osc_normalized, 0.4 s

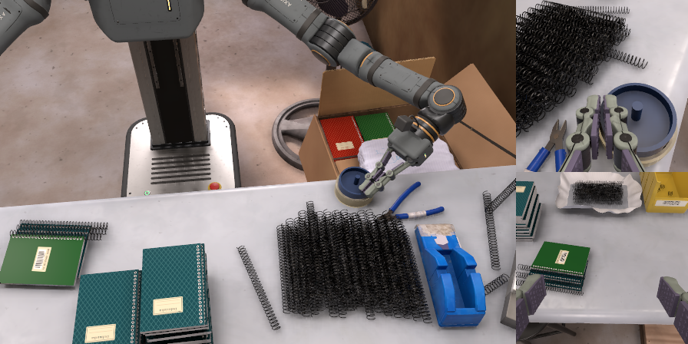R 539 -316 260, 77 0 -64, 0 -100 0, 106. L 607 452 50, 47 -73 -50, -86 -50 -7, 3. Camera 1208 161 880, -62 6 -78, 10 99 0

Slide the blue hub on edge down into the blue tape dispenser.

[0.000, 0.000, 0.000, 0.000, 0.000, 0.000, -1.00, 0.074, 0.030, 0.325, 0.179, -0.071, 0.049, 0.99]
